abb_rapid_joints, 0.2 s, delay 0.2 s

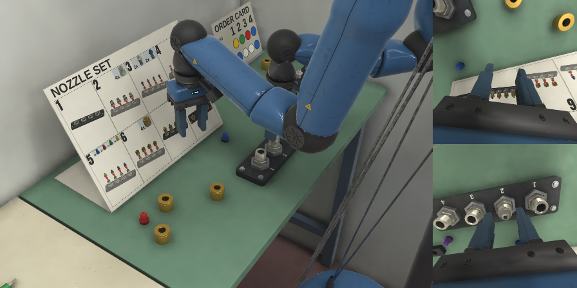R joints -40 -5 106 0 -101 40, 327 -9 80, 0 1 -100, 0 100 1, 40. L joints -10 7 100 0 -107 -18, 466 144 123, 0 0 -100, 47 88 0, 40. Torso joints 831. Base. Camera -109 891 812, 44 -65 -62, -82 -57 1
T_ROB_R: MoveAbsJ [-39.6,-5.4,106.2,0.3,-100.6,39.8], vmax, fine, tool0;
T_ROB_R: g_MoveTo 39.8;
T_ROB_L: MoveAbsJ [-10.5,6.7,100.2,0.0,-107.2,-17.7], vmax, fine, tool0;
T_ROB_L: g_MoveTo 40.2;
Set_torso [830.8];
Set_base [0.0,0.0,0.0];

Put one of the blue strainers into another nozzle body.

T_ROB_R: MoveAbsJ [-29.1,-7.2,111.6,0.4,-104.3,29.2], vmax, fine, tool0;
T_ROB_L: MoveAbsJ [-10.5,6.7,100.2,0.0,-107.2,-17.6], vmax, fine, tool0;
Set_base [-0.1,-0.1,0.0];
